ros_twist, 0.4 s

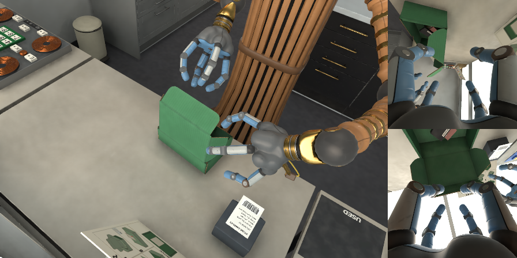R 629 -30 295, 79 13 -60, 46 54 71, 62, tips 0 -41 179, 41 0 179, 0 40 179, -41 0 179. L 769 172 251, 6 -75 -66, 61 54 -57, 120, tips 0 69 179, 69 0 179, 0 -70 178, -69 0 179. Base. Camera 1215 288 871, -56 -29 -78, -57 82 10

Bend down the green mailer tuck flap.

right_twist: {linear: {x: 0.029, y: -0.095, z: 0.022}, angular: {x: 0.55, y: 0.38, z: 0.16}}
right_gripper: {position: 0.075}
right_thumb: {thumb_x: 0.000, thumb_y: -0.012, thumb_z: 0.000}
right_index: {index_x: 0.011, index_y: 0.000, index_z: 0.000}
right_middle: {middle_x: 0.000, middle_y: 0.013, middle_z: 0.000}
right_ring: {ring_x: -0.015, ring_y: 0.000, ring_z: 0.000}
left_twist: {linear: {x: 0.008, y: 0.018, z: -0.021}, angular: {x: -0.47, y: -0.10, z: 0.07}}
left_gripper: {position: 0.131}
left_thumb: {thumb_x: 0.000, thumb_y: 0.010, thumb_z: 0.000}
left_index: {index_x: 0.006, index_y: 0.000, index_z: 0.000}
left_middle: {middle_x: 0.000, middle_y: -0.008, middle_z: 0.000}
left_ring: {ring_x: -0.011, ring_y: 0.000, ring_z: 0.000}
cmd_vel: {linear: {x: 0.000, y: 0.000}, angular: {z: 0.000}}
